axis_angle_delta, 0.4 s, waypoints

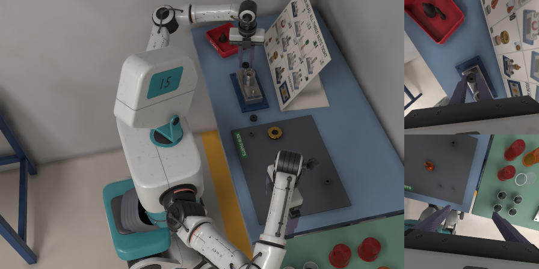R 320 -300 173, 0 0 -100, 0 -100 0, 128. L 482 372 89, 0 0 -100, 91 -41 0, 27. Base. Camera -43 -844 1425, 15 57 -81, 95 -32 -4

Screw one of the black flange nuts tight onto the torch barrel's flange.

right position: 0.0 0.0 0.0
left position: 0.0 0.0 -0.6; rotation: -0.12 -0.08 -0.99 0.1; gripper: 0.0
base: 0.0 0.0 0.0
